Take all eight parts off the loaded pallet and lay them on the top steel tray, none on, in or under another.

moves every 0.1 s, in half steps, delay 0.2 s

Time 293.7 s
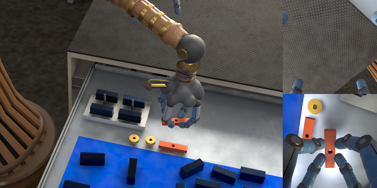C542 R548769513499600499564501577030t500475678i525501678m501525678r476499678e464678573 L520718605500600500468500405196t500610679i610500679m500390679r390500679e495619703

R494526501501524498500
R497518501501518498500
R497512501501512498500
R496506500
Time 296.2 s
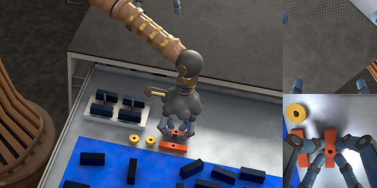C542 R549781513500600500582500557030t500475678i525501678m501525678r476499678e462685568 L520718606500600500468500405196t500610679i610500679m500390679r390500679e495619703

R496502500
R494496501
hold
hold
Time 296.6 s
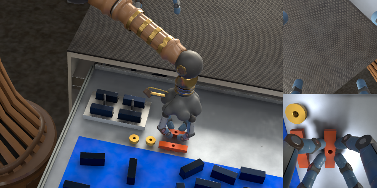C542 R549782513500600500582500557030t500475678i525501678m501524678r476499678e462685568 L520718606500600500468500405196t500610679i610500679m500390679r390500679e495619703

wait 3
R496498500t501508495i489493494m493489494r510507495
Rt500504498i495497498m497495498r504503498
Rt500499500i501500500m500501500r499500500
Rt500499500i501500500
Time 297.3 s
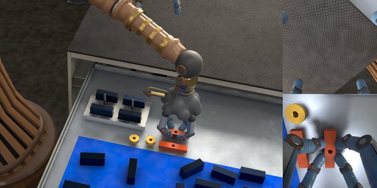C542 R549782513500600500582500557030t500475678i525501678m501524678r476499678e462685568 L520718606500600500468500405196t500610679i610500679m500390679r390500679e495619703

Rt500498500i502499500m499502500r498501500
R496498500t500498500i502499500m499502500r498501500
Rt500496500i505499500m499505500r495501500
Rt500494500i507498500m498508500r492502500
hold
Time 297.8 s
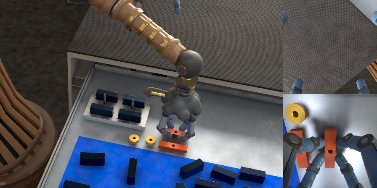C542 R549782513500600500582500557036t500472678i528502679m502527678r473498678e462685568 L520718606500600500468500405196t500610679i610500679m500390679r390500679e495620703

Ri503499501m499504501r496501501
hold
hold
R496492500t500498501i501500500m500501500r498500500
R496484500
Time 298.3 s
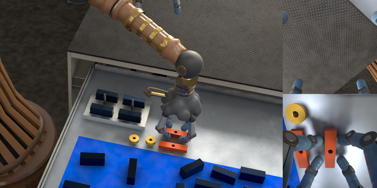C542 R549782513500600500582500557048t500467678i534500679m500534679r466500679e462685568 L520718606500600500468500405196t500610679i610500679m500390679r390500679e495620703

R494470501t500498500
R494460501
R493448503
R487440506
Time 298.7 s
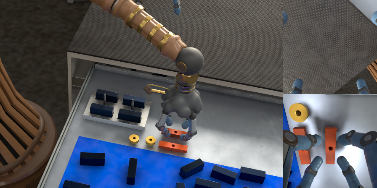C542 R549777513500600500582500557051t500465679i535500679m500535679r464500679e463683570 L520718606500600500468500405196t500610679i610500679m500390679r390500679e495619703

R476444520
R463454534
R453470546
R447482552
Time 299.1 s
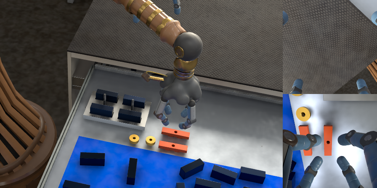C542 R545766516501600500583499557052t500464679i535500679m500535679r464500679e464676579 L520718605500600500468500405196t500610679i610500679m500390679r390500679e495620703

R447488552
R446490549
R445492548
R442494544
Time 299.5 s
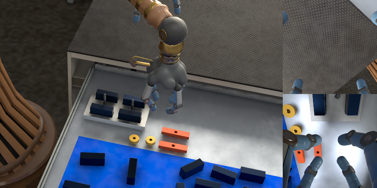C542 R536762526501600500582499557052t500464679i535500679m500535679r464500679e462672599 L520718606500600500468500405196t500610679i610500679m500390679r390500679e495620703

R439498542
R437500541
R442506537
R451512531
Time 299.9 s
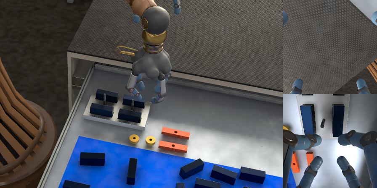C542 R522761537501600500583499556052t500464679i535500679m500535679r464500679e457670615 L520718606500600500468500405196t500610679i610500679m500390679r390500679e495620703

R469524521
R486532508
R493530500
R497518498
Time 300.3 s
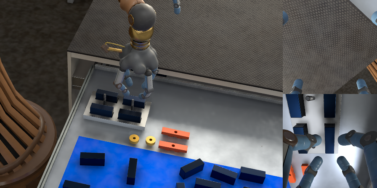C542 R514765543501600500582500557052t500464679i535500679m500535679r464500679e452671625 L520718606500600500468500405196t500610679i610500679m500390679r390500679e495620703

R497506501
hold
hold
hold
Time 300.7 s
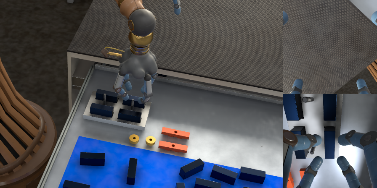C542 R513769543500600500582500557052t500464679i535500679m500535679r464500679e452673625 L520718606500600500468500405196t500610679i610500679m500390679r390500679e495620703

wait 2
R499500497
R499502497
R498500496
hold
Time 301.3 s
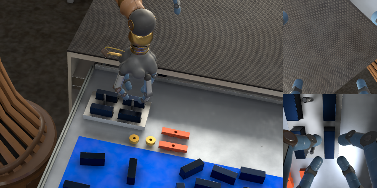C542 R514769543500600500582500557052t500464679i535500679m500535679r464500679e452673625 L520718606500600500468500405196t500610679i610500679m500390679r390500679e495620703

hold
hold
R498504499
R498508499
R498514499
